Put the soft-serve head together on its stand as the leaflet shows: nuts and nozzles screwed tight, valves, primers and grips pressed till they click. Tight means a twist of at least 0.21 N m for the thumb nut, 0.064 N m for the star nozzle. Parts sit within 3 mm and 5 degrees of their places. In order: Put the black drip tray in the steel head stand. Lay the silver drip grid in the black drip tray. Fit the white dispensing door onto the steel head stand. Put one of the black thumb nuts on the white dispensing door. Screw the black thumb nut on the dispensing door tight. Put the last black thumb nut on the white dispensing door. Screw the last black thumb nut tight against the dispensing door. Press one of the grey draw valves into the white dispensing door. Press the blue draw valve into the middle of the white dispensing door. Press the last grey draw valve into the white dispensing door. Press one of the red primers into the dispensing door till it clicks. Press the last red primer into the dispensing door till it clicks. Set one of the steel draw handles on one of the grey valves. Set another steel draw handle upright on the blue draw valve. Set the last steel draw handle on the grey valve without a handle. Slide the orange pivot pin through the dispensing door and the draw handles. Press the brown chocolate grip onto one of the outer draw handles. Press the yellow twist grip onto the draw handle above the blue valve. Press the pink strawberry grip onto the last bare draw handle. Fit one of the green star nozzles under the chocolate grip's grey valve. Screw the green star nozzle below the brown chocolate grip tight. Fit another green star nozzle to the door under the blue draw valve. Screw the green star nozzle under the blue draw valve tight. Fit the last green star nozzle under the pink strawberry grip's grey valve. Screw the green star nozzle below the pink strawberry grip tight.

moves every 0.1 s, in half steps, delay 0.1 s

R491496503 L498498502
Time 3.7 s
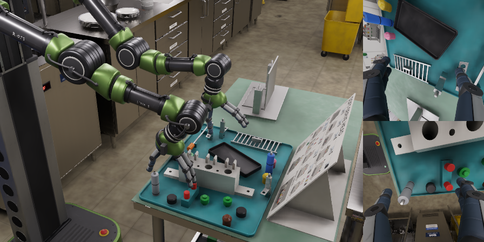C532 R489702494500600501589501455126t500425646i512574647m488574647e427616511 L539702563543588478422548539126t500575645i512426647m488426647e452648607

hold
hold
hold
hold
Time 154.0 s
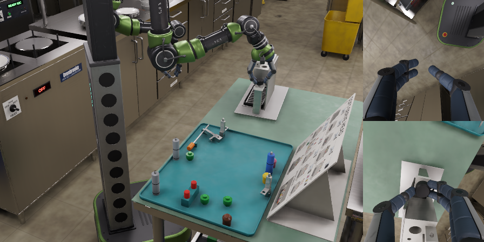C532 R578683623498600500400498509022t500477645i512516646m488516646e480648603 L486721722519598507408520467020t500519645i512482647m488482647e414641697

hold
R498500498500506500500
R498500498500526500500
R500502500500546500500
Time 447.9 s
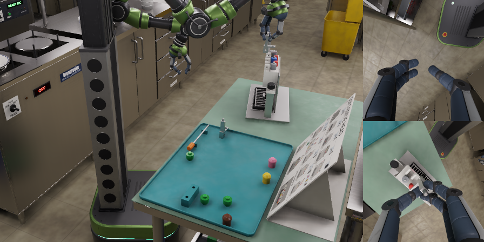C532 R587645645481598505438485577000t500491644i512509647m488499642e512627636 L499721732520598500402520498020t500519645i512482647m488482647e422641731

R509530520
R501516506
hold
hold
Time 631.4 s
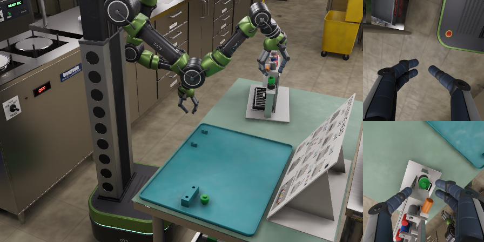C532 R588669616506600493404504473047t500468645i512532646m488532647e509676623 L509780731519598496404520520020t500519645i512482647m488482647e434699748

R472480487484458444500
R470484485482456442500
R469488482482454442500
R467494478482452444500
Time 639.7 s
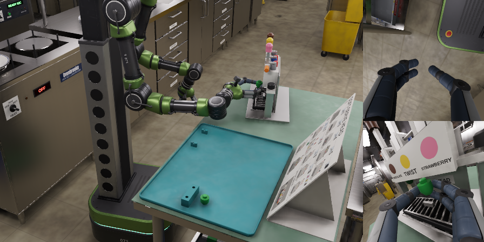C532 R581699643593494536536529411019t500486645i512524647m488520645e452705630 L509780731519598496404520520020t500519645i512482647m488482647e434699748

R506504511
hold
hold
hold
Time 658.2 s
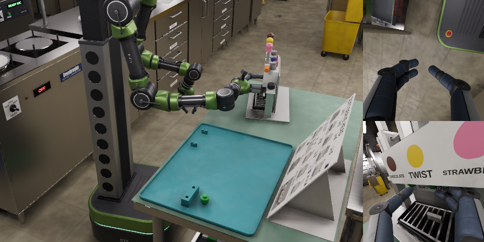C532 R589698652594496535535514407047t500469645i512536647m488529646e458704630 L509780731519598496404520520020t500519645i512482647m488482647e434699748

R513500506i500491500
R515500505i500490500
R515500505i500490500
Ri500490500
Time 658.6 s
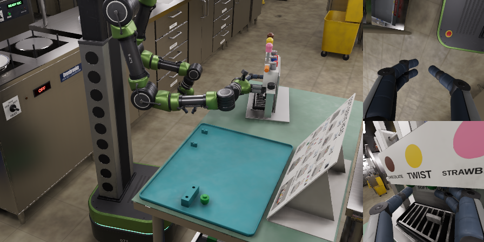C532 R590698652594496534534514407046t500469645i512534646m488529646e459704630 L509780731519598496404520520020t500519645i512482647m488482647e434699747

R509500508i500490500
R504500509i500489500
Ri500488499
Ri500487499
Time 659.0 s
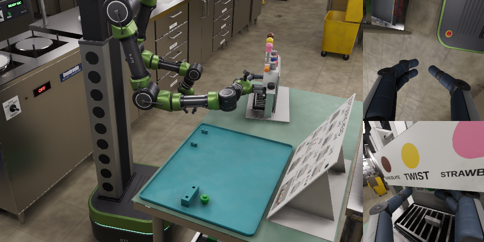C532 R592698651594496534534514407046t500469645i512534647m488529646e460704630 L509780731519598496404520520020t500519645i512482647m488482647e434699748

Ri500486499
Ri500485499
hold
Ri500484498
Ri500484498
Ri500483498
R501498508i500483497
R503498492i500482497
R504498478
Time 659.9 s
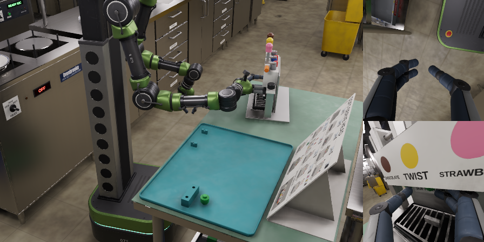C532 R592698651594496534534514407045t500469645i512533647m488529646e460704630 L509780731519598496404520520020t500519645i512482647m488482647e434699748

R494498479
R479496490
R463496512i500493498
R458496529i500496498
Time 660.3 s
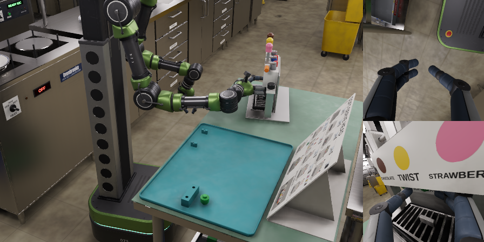C532 R592698648594496535535514407040t500469645i512522646m488529646e461704629 L509780731519598496404520520020t500519645i512482647m488482647e434699748

R474498530i500498499
R496498522i500498499
R513498508i500504501
R518500501i500509501
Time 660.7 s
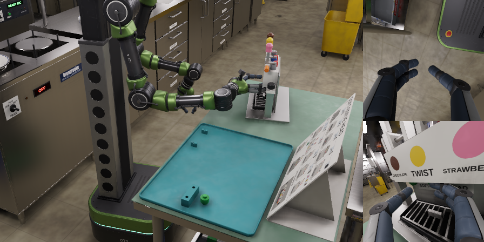C532 R587698652594496535535514407039t500469645i512520645m488529646e456705631 L509780731519598496404520520020t500519645i512482647m488482647e434699748

R520500500i500512503
R525500498i500515504
R531498499i500518505
R533498496i500521506
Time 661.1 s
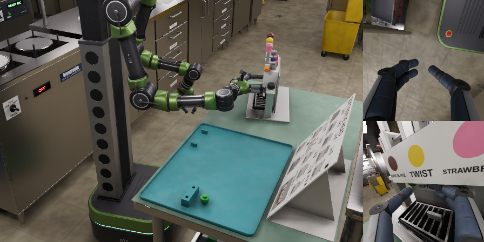C532 R589698652594495535535514407037t500469645i512517642m488529646e458704630 L509780731520598496404520520020t500519645i512482647m488482647e434699748

R533498488i500526508
R527498476i500530509
R514498478i500535510
R499498484i500541510
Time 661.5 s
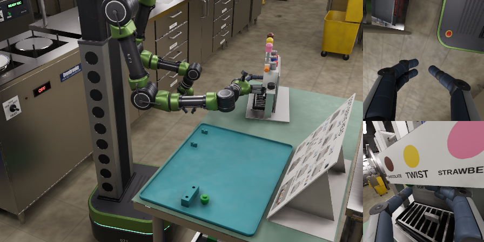C532 R590698650594495535535514407034t500469645i512511639m488529646e460704630 L509779731520598496404520520020t500519645i512482647m488482647e434699748

R487498494i500545509
R484500499i500548507
R493500505i500523501
R501500508i500488499
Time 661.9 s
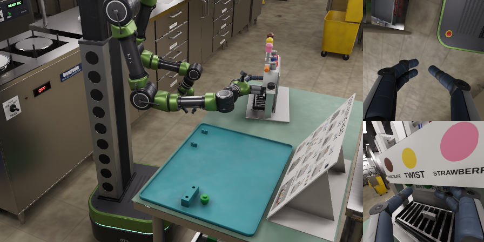C532 R589698649594496535535514407053t500469645i512548649m488529646e458704630 L509780731519598496404520520020t500519645i512482647m488482647e434699748

R505496517i500477499
R505496527i500480498
R504498525
R505500517
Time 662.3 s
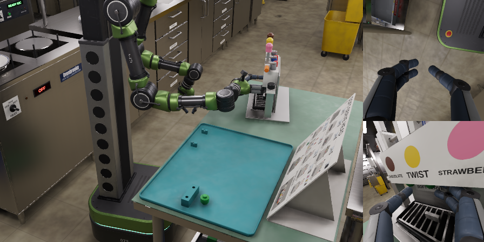C532 R589698651593496535535514408046t500469645i512535647m488529646e458704630 L509780731519598496404520520020t500519645i512482647m488482647e434699748

R508500510i500493499
R511500506i500491500
R513500504i500490500
R513500504i500489500
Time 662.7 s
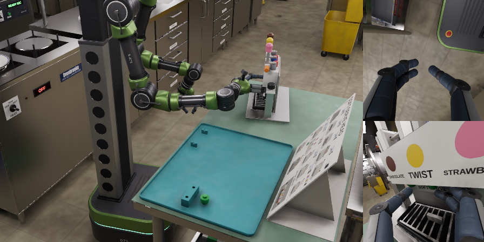C532 R590698652594496534535514407047t500469645i512536646m488529646e459704630 L509780731519598496404520520020t500519645i512482647m488482647e434699747

R513498506i500489500
Ri500489500
Ri500489501
hold
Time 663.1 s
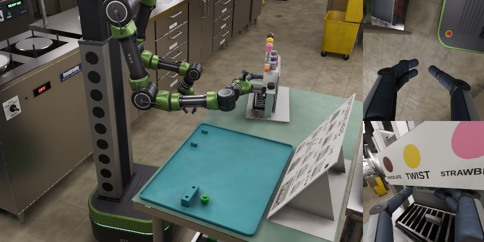C532 R591698651594496534534514407045t500469645i512532645m488529646e459704630 L509780731519598496404520520020t500519645i512482647m488482647e434699748

hold
Ri500489501
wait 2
R506498503i500489501
R503498492
R500498488i500489500
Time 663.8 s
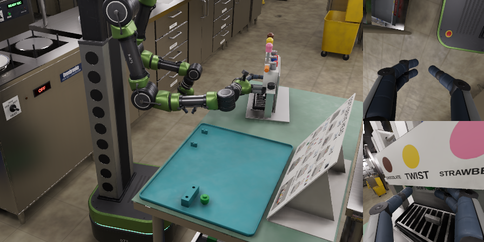C532 R591698651594496533534514407044t500469645i512531647m488529646e459704630 L509780731519598496404520520020t500519645i512482647m488482647e434699748

R499498486
R486500485
R470500485i500497500
R456504484i500499500
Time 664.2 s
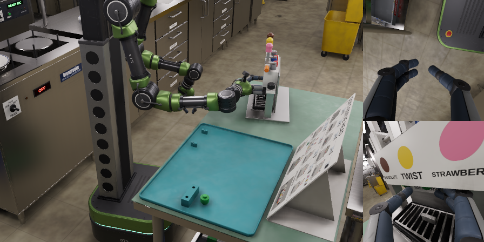C532 R591698649594496535535514407041t500469645i512523647m488529646e460704630 L509780731519598496404520520020t500519645i512482647m488482647e434699748

R452504483i500506500
R466504488i500508500
hold
hold
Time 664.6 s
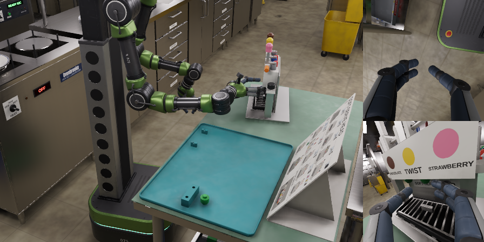C532 R584699646594496535535514408042t500469645i512526647m488529646e454705630 L509780731519598496404520520020t500519645i512482647m488482647e434699748

hold
hold
R481498493t500501500
R465498480500500502500
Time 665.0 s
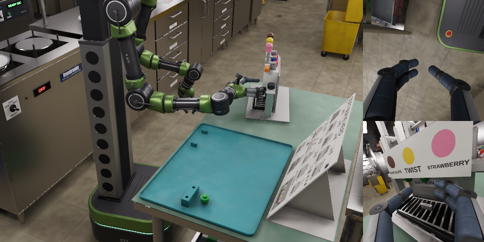C532 R583699645593496535535514408044t500469645i512529647m488529646e454705630 L509780731519598496404520520020t500519645i512482647m488482647e434699748

R449500456504506511500i500499500
R443500435506512521500
R439502408510520536500
R437500385512526545500
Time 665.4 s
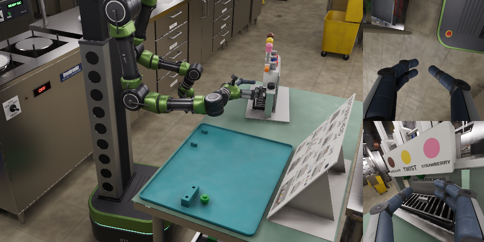C532 R576699639595501533532517407043t500470645i512529647m488529646e447706631 L509780731519598496404520520020t500519645i512482647m488482647e434699748

R438498367515530551500
R438496359515534553500
R443498354515536553500
R443502352513536551500
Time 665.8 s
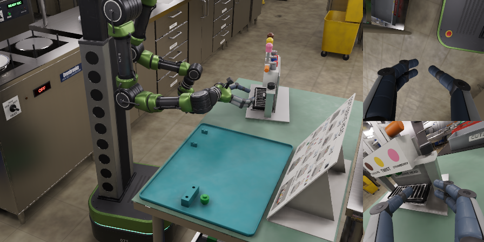C532 R566700618595526519510530405042t500470645i512529647m488529646e442706633 L509780731519598496404520520020t500519645i512482647m488482647e434699748

R447504352512534549500
R448506350510534545500
R446510350510534545500
R444510348513534543500
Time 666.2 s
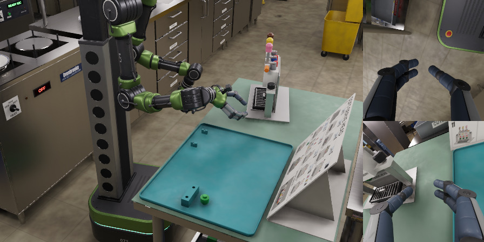C532 R557701592586551503482536409042t500470645i512529647m488529646e446706629 L509780731519598496404520520020t500519645i512482647m488482647e434699748

R446510348513532543500
R446508348513532541500
R446506348513530543500
R444502348515528543500
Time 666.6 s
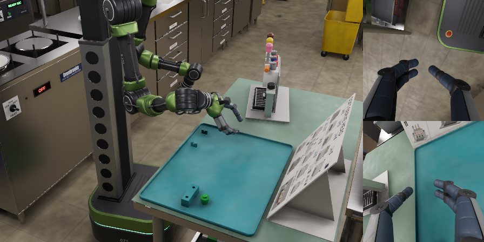C532 R548704566570571493456535417042t500470645i512529647m488529646e453704618 L509780731519598496404520520020t500519645i512482647m488482647e434699748

R444500348514524545500
R444498348514524545500
R443496352514522547500
R443492356514520547500
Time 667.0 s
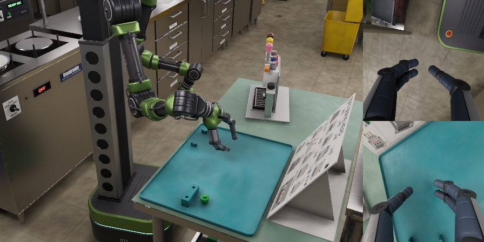C532 R539705539548587491437528428042t500470645i512529647m488529646e461697599 L509780731519598496404520520020t500519645i512482647m488482647e434699748

R443492356512518547500
R443494354510518546500
R445498356508516546500
R443500362507514542500
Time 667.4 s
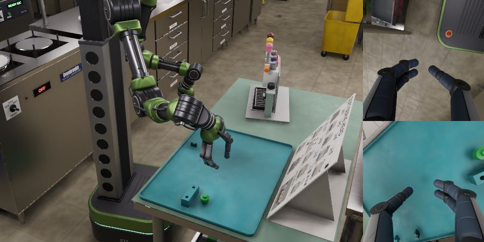C532 R529705514522597495423514438042t500470645i512529647m488529646e468683578 L509780731519598496404520520020t500519645i512482647m488482647e434699748

R449504377504510533500
R456510397502506523500
R465518423
R475522445
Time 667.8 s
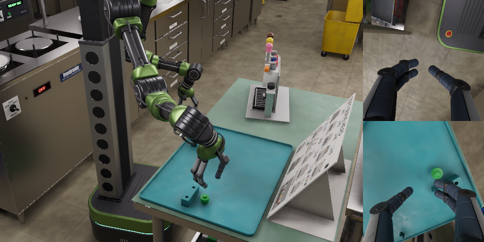C532 R519706491501600499417500444042t500470645i512529647m488529646e471664561 L509780731519598496404520520020t500519645i512482647m488482647e434699747

R485518469498500502500
hold
hold
hold
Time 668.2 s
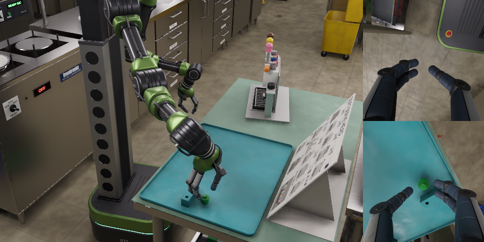C532 R516710484498600499417498444042t500470645i512529647m488529646e471655555 L509780731519598496404520520020t500519645i512482647m488482647e434699747

hold
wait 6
R499496506
hold
hold
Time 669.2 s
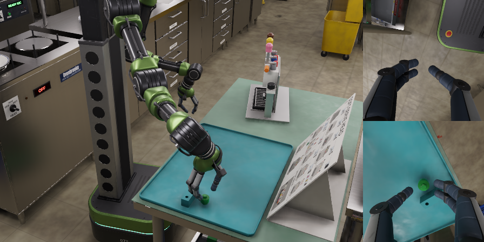C532 R516710484498600498417498444042t500470645i512529647m488529646e471655555 L509780731519598496404520520020t500519645i512482647m488482647e434699747

R499496504
hold
hold
R497508504
R497518504
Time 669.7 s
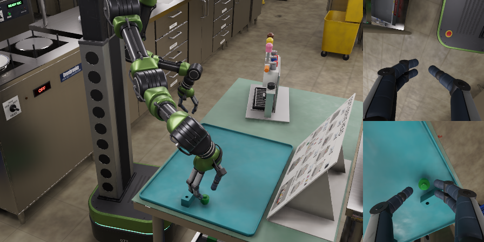C532 R517710484498600498417498444042t500470645i512529647m488529646e471656556 L509780731519598496404520520020t500519645i512482647m488482647e434699747

R497532504500502500500
R497536504
R497532504
R497522504
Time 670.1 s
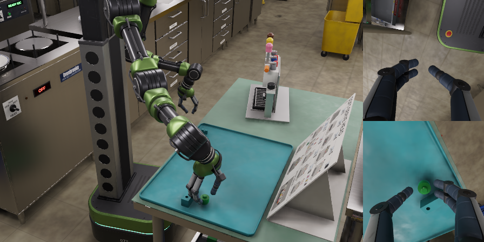C532 R516715484498600498417498444042t500470645i512529647m488529646e471656556 L509780731519598496404520520020t500519645i512482647m488482647e434699747

hold
Rm500500501
Rm500500501
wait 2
Rt500505500i500494500m500495500
hold
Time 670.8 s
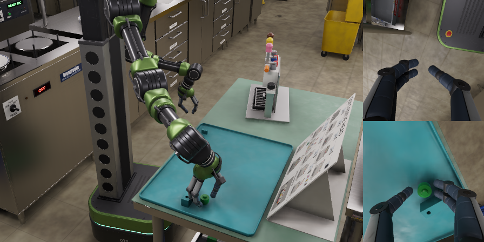C532 R516717484498600498417497444042t500470645i512529647m488529647e471656556 L509780731519598496404520520020t500519645i512482647m488482647e434699747

Rt500505500i500494500m500495500
Rt500505500i500494500m500495500
Rt500505500i500494500m500495500
Rt500505500i500494500m500495500
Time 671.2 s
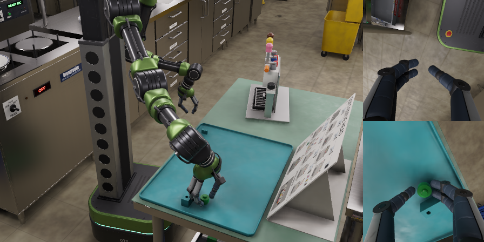C532 R516717484498600498417497444030t500475645i512522647m488523647e471656556 L509780731519598496404520520020t500519645i512482647m488482647e434699747

Rt500505500i500494500m500495500
Rt500501500i500499500m500495500
Rt500499500i500499499m500495500
Rt500503499i500496498m500499499
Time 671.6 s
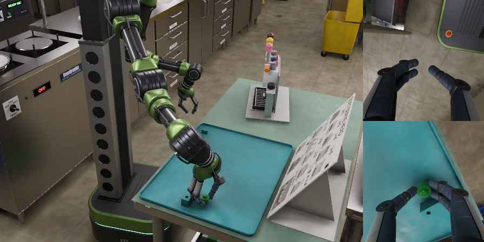C532 R516718484498600498417498444022t500479646i512518648m488518647e471656556 L509780731519598496404520520020t500519645i512482647m488482647e434699747

R500494502t500509497i500492497m500497498
R500484502t500512496i500491498m500495498
R500470502m500494498
R498454502
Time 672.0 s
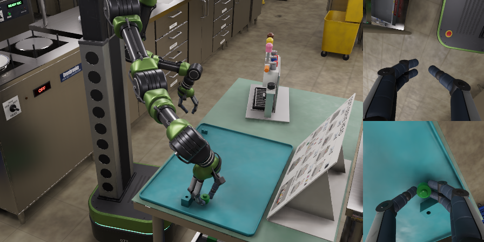C532 R516717484498600498417498444020t500480645i512517647m488517646e471656556 L509780731519598496404520520020t500519645i512482647m488482647e434699747

R497454504i500491497m500493498
R497466504
hold
hold
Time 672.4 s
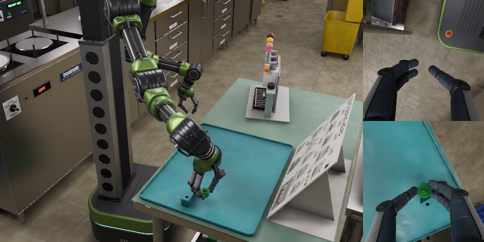C532 R516710484498600498417498444020t500481645i512517647m488517646e471657556 L509780731519598496404520520020t500519645i512482647m488482647e434699747

hold
hold
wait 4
R510492522
R522484547500502500500
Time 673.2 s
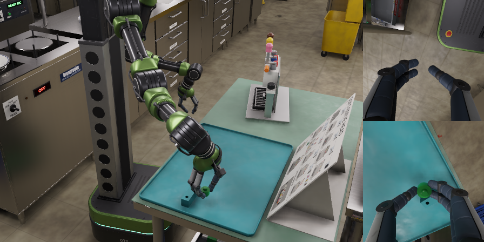C532 R516710484498600498417498444020t500481645i512517647m488517646e471656556 L509780731519598496404520520020t500519645i512482647m488482647e434699747

R539474576500504500500
R552466597500506500500
R561462611500508500500t500510497i500490497m500492498
R564460617500510500500t500511496i500489496m500491497
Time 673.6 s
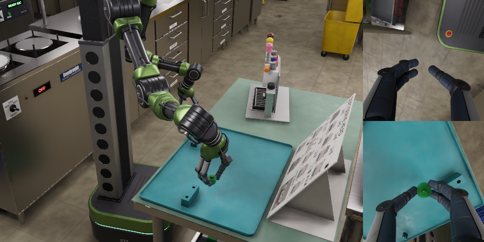C532 R523706497498600498416497446020t500481645i512517647m488517646e473666563 L509780731519598496404520520020t500519645i512482647m488482647e434699747

R566460620500510500500t500512496i500488496m500490497
R564460619500510500500
R566458621502510500500
R564456621502510500500m500491497
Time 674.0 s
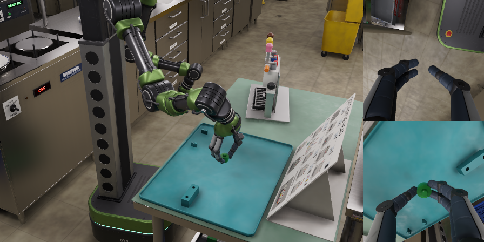C532 R535699517498600497413497452019t500481645i512517647m488517646e477676575 L509780731519598496404520520020t500519645i512482647m488482647e434699748

R564456621502512500500
R564458621500512500500
R564462621500512500500
R564462621500512500500
